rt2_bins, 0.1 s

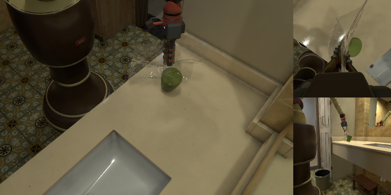R 670 97 913, 16 -12 -98, 75 -63 20, 1. Camera 1045 -508 1623, -37 46 -81, 75 66 3

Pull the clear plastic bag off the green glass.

0 129 127 130 128 128 128 255
